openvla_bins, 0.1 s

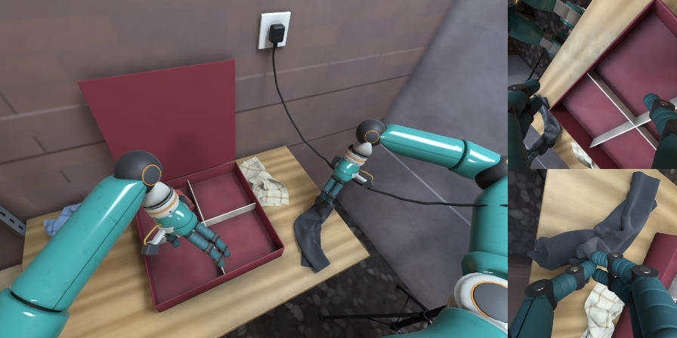R 226 92 764, -34 80 50, -61 23 -76, 0, tips 0 -5 144, 12 6 146, -12 6 146. L -125 178 549, 27 74 62, -88 -8 47, 120, tips 0 70 145, 12 -68 146, -12 -68 146. Base. Camera 1447, 8 -65 -75

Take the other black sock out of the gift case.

130 129 133 128 128 128 0 128 128 128 128 128 128 128 128 128 128 128 128 128 128 128 243 128 128 128 128 128 128 128 128 128 128 128 128
